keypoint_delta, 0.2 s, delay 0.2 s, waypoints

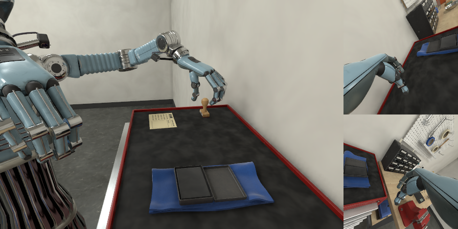R -183 151 266, 0 100 0, 78 0 -63, 39, tips 16 62 127, 25 117 127, 7 118 127, -11 118 122, -28 120 107. L 105 217 656, 1 100 -1, -79 1 61, 57, tips 16 -51 128, 25 -124 127, 6 -124 127, -11 -126 122, -27 -128 106. Camera 1305, -1 39 92, 100 2 0

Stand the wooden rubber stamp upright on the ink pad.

R501500501501500499500500498t500499500i500501501m500500500r500500500l500500500 L511497549497499490501501514t500499500i500501500m500500500r500500500l500500500
